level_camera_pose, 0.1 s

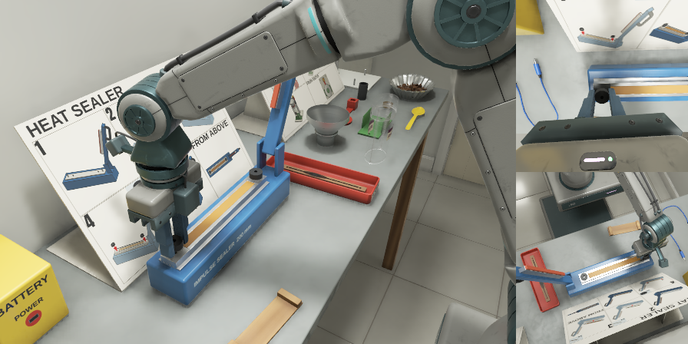R -128 444 474, 0 100 0, 46 0 89, 24. Camera 544, 0 55 83, 100 0 0
R468611368500600500546500589024

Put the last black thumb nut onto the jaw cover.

R468612368500600500546500589016
